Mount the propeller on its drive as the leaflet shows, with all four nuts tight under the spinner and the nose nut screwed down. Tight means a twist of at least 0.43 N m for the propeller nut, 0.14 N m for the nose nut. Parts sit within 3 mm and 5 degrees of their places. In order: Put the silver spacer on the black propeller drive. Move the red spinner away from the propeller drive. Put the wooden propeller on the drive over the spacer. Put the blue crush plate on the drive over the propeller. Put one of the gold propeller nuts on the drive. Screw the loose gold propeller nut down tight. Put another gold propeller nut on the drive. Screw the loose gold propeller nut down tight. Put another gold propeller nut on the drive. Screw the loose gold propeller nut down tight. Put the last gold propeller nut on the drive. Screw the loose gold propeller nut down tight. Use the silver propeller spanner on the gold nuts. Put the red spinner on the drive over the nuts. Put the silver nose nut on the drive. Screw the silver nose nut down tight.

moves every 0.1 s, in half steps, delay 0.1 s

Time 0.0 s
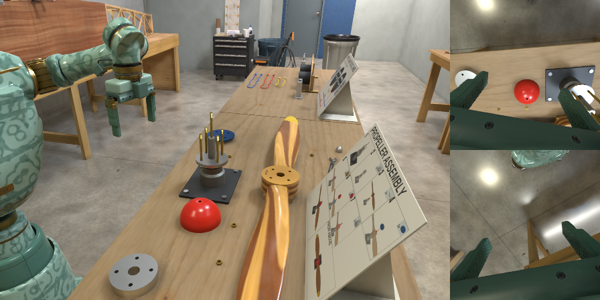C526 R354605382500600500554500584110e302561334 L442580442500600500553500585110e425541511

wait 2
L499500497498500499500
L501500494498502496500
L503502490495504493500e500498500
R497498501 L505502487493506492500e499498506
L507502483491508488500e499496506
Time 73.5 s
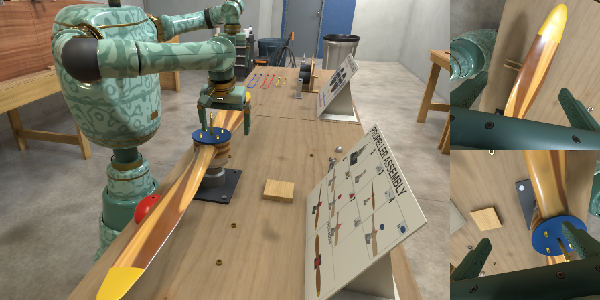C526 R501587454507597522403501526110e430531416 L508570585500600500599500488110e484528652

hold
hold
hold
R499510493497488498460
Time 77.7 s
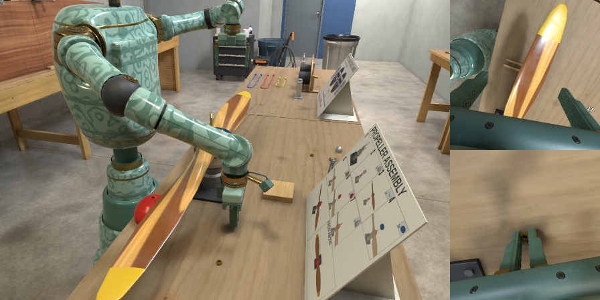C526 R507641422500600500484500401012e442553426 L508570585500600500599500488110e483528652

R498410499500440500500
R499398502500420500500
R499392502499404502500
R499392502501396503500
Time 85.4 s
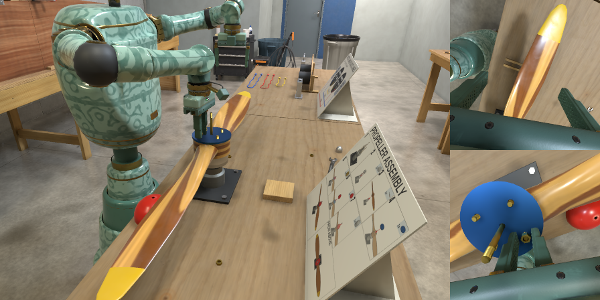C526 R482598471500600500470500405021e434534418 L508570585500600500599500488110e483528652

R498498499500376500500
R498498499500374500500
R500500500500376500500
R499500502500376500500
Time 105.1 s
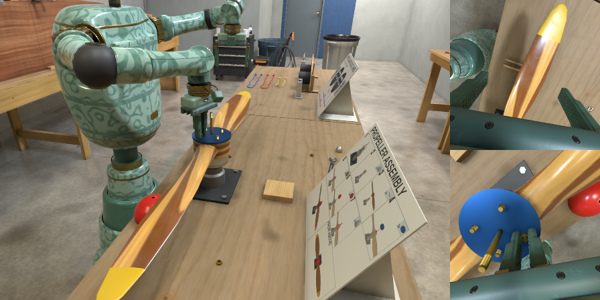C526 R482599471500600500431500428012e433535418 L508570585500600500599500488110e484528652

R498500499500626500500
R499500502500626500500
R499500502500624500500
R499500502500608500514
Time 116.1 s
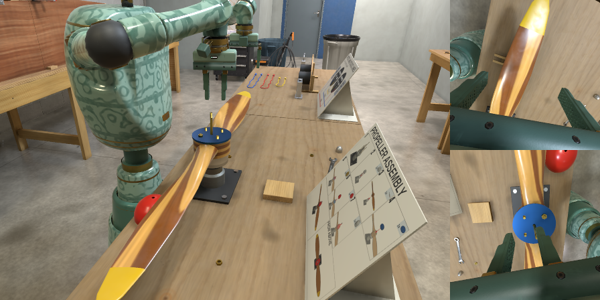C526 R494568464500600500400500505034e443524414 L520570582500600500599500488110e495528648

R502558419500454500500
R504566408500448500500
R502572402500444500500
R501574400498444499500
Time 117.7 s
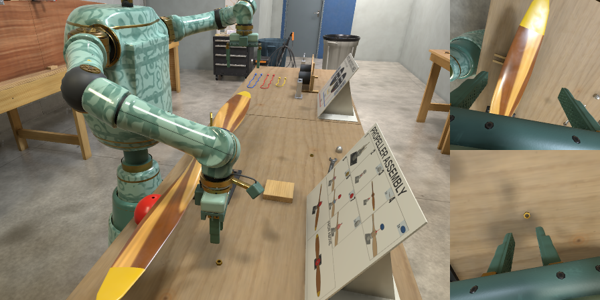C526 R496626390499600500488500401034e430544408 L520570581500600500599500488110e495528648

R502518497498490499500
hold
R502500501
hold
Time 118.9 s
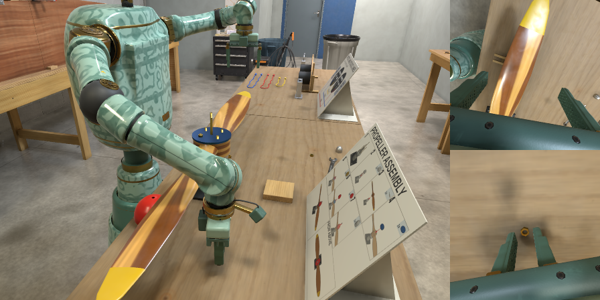C526 R497640389500600501494501400026e436552411 L520570581500600500599500488110e495528648

R500518500
hold
hold
hold
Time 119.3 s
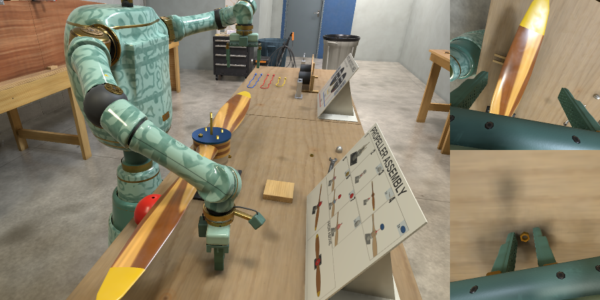C526 R497644389500600500494500400026e437555412 L520570581500600500599500488110e495528648

R499500502500500500481
hold
hold
R500498500
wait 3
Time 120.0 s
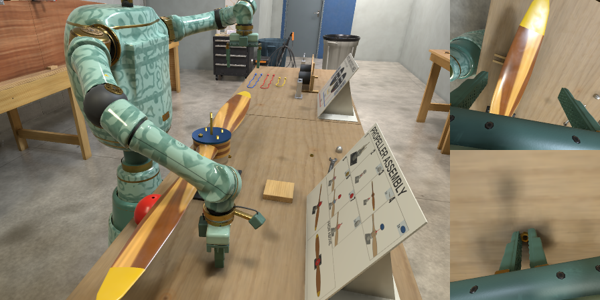C526 R497644389500600500494500400012e437555412 L520570581500600500599500488110e495528648

R500488500
R500474500500496500500
R500450500500486500500
R499428502500472500500
R499404502500454500500e479442481
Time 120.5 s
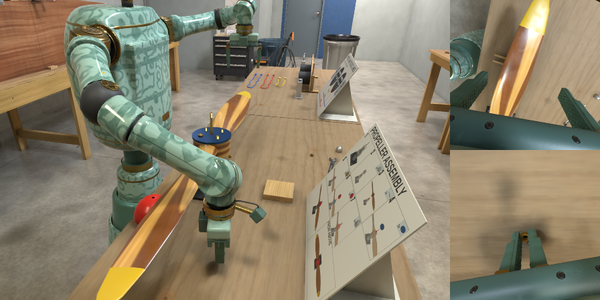C526 R498636389500600500501500400012e434550410 L520570581500600500599500488110e495528648

R499388506502438501500
R497386521501426503500
R493394542501420503500
R489412568501418503500
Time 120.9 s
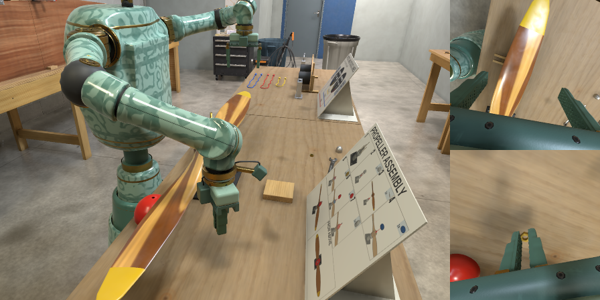C526 R497617391501600500539499408012e430540407 L520570581500600500599500488110e495528648

R488426587502416501500
R487438608502414501500
R488442619502414501500
R487444626501416503500
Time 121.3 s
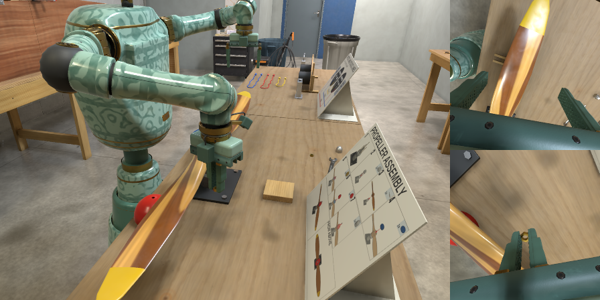C526 R495601407501600500584499445012e424533405 L520570581500600500599500488110e495528648

R487446626501416503500
R485446625502416501500
R485444625502414501500
R483446624502414501500
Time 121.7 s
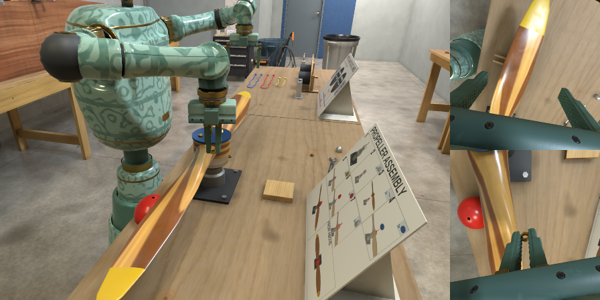C526 R493590433501600499600499502012e425528406 L520570581500600500599500488110e495528648

R483446624501414503500e550454526
R483446624501416503500
R482446621502416501500
R481456615502416501500
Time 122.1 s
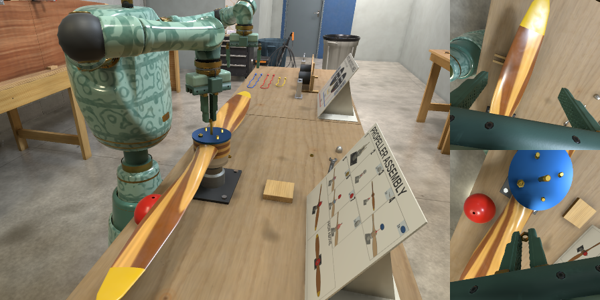C526 R489578458500600499581500559012e435519411 L520570581500600500599500488110e495529648

R481470607502414501500
R487504584502416501500
R493538561502416501500
R499574534502422501500
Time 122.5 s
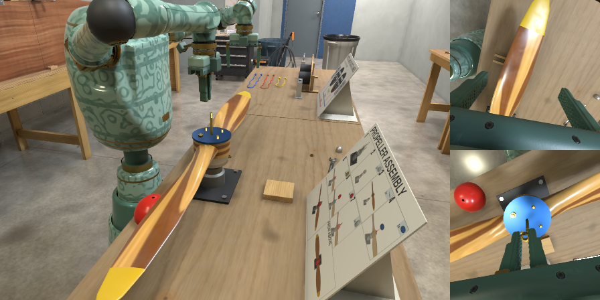C526 R486573478501600499533501594012e446513419 L520570582500600500599500488110e495529648

R503590515502434501500
R501586507502450501500
R498564503500466500500
R497540501500482500500
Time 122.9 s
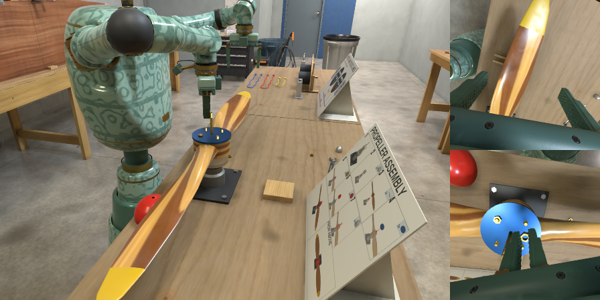C526 R486589483500600500486500599012e453520421 L520570581500600500599500488110e495529648

R498520499
R498506499
R498502499501500498500
hold
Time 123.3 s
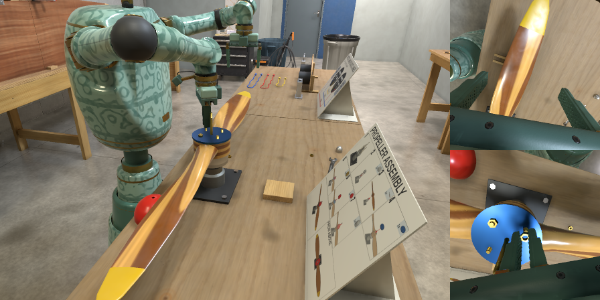C526 R486595483500600500478500598012e453522421 L520570581500600500599500488110e495529648

hold
R497500501500494500500
R496502500500486500500
R495504502500480500500
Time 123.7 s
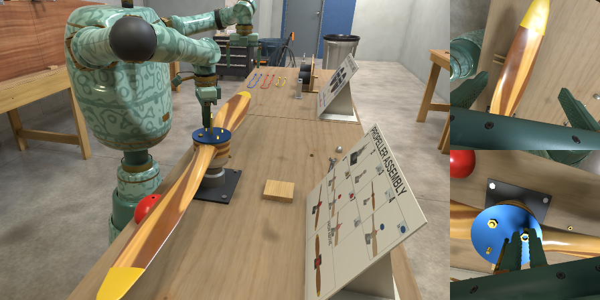C526 R486595483500600500476500597012e453523421 L520570582500600500599500488110e495529648

R495504502500480500500
R497506501500486500500
R497506501500492500500
R497506501
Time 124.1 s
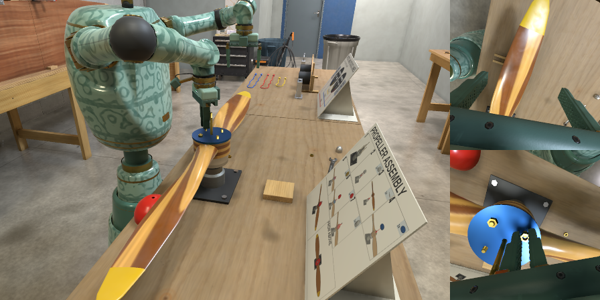C526 R485596483500600500464500593012e453523421 L520570582500600500599500488110e495529648

hold
R497506501
hold
hold
R497506501499550502500
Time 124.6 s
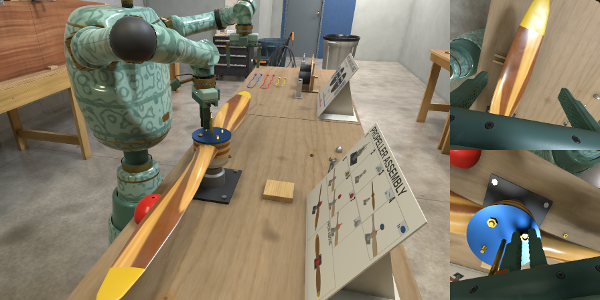C526 R485597483500600500463500593012e453523421 L520570581500600500599500488110e495529648

R497504501499600502500
R497504501500624500500
R497504501500626500500
R497504501500626500500
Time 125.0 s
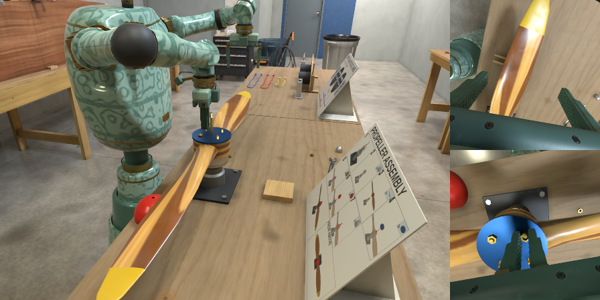C526 R485597484500600500538500592012e454527420 L520570582500600500599500488110e495529648

R497504501500628500500
R498504499502628501500
R498504499502628501500
R498504499500628500500
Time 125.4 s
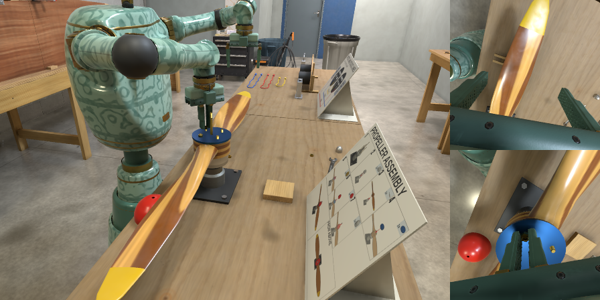C526 R485597484500600500593500538012e453531420 L520570582500600500599500488110e495529648

R497504498500626500500
R497504498500628500500
R497506498500628500500
R494504499500626500500
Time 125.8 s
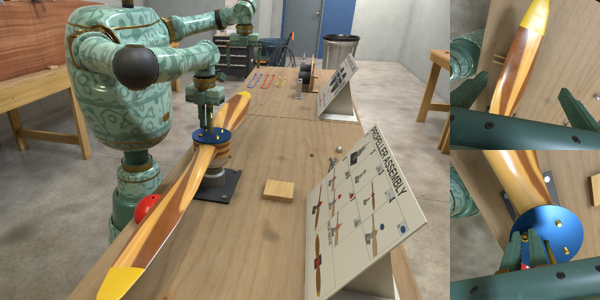C526 R486597484501600500587499451012e453536419 L520570582500600500599500488110e495529648

R494504499501626503500
R494504499501628503500
R494504499501628503500
R494504499500628500500
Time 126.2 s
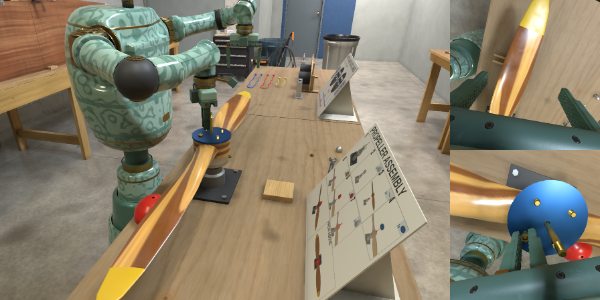C526 R486597484501600500516500401012e453542419 L520570582500600500599500488110e495529648

R493504501500626500500
R493506501501626503500
R495506502501626503500
R495506502502626501500
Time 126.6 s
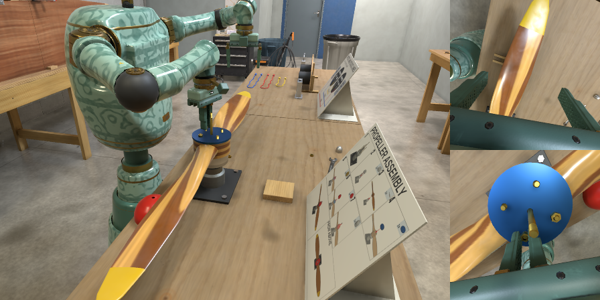C526 R486597484501600500433500425012e452548420 L520570581500600500599500488110e495529648

R495506502502628501500e492546509
R495506502502628501500e493536508
R496506502502612501515e497518505
R496506502502526501509
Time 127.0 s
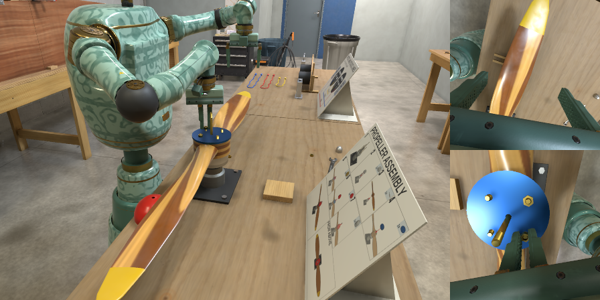C526 R485597483501600500401501514018e451556421 L520570581500600500599500488110e495528648

R498504503501436503500
R500498500500386500500
R500498500500376500500
R498500499500376500500
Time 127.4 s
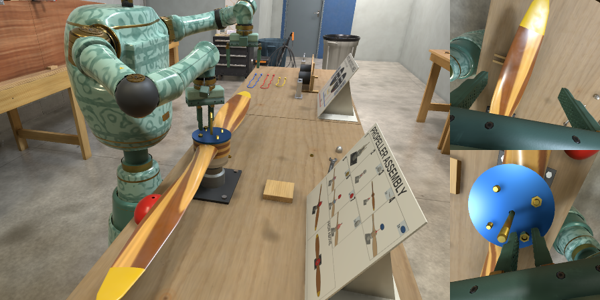C526 R485598484500600500407500463021e452552420 L520570582500600500599500488110e495528648

R498500499500376500500
R499500502502376501500
R499500502502376501500
R500500500500374500500
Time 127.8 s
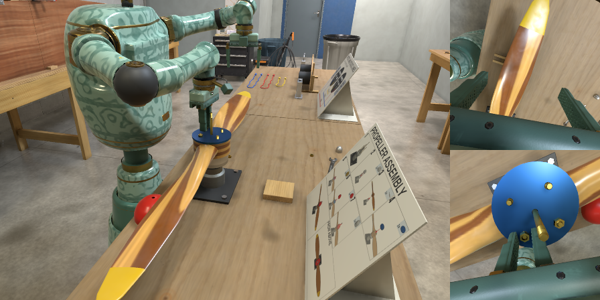C526 R485598484500600500482500402021e453543419 L520570581500600500599500488110e495528648

R498500499500376500500
R497500501500376500500
R500498500500374500500
R500498500500376500500
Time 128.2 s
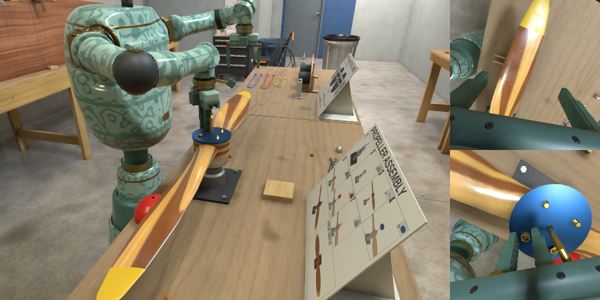C526 R485598484500600499566500425021e453537419 L520570581500600500599500488110e495528648

R500500500502376501500
R497500501502376501500
R500498500500374500500
R500498500500376500500
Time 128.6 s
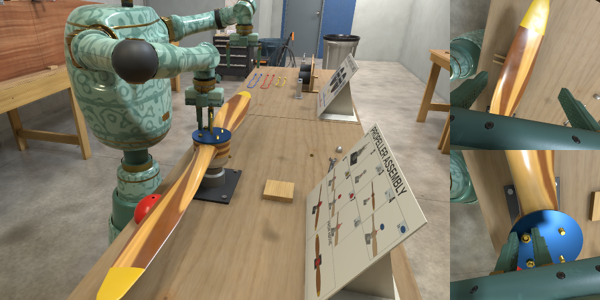C526 R485598484500600500600500493021e453533420 L520570581500600500599500488110e495528648

R500498500500376500500
R498498499500374500500
R498498499500376500500
R498498499500376500500
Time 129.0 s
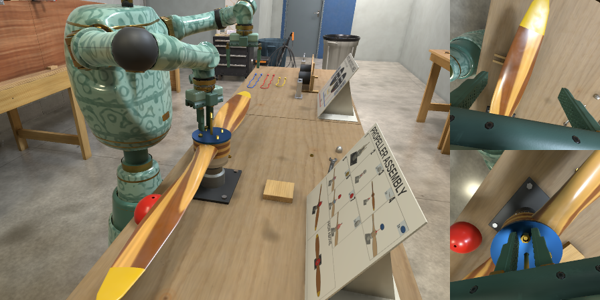C526 R485598483500600500568500574021e454527420 L520570581500600500599500488110e495528648

R499500502500374500500
R499500502500374500500
R500498500500384500500
R500498500500426500500
